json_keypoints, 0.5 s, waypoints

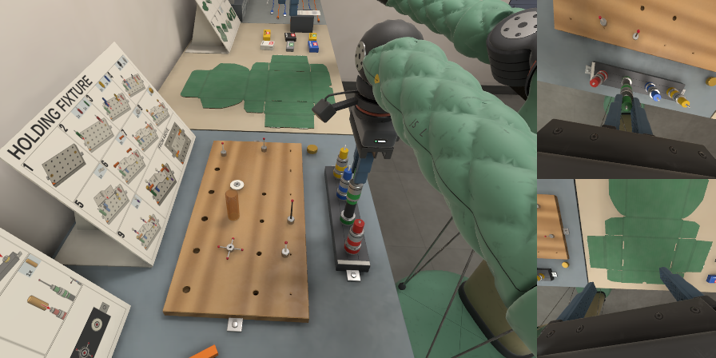R 528 -612 273, 0 0 -100, 0 -100 0, 110. L 541 -52 139, 0 0 -100, -26 -97 0, 17. Base. Camera 798 336 516, -17 -72 -67, -98 22 1
{"right": {"points": [528.0, -612.2, 393.5, 527.8, -547.0, 273.6, 527.8, -677.0, 273.3]}, "left": {"points": [541.2, -52.6, 259.2, 536.5, -69.9, 139.2, 546.0, -34.5, 139.3]}, "base": [0.0, 0.0, 0.000]}

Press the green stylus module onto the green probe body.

{"right": {"points": [528.2, -612.4, 393.2, 528.0, -547.3, 273.2, 528.0, -677.3, 273.1]}, "left": {"points": [541.6, -52.4, 241.2, 538.5, -61.8, 121.2, 543.9, -42.6, 121.2]}, "base": [-0.3, -0.5, 0.000]}
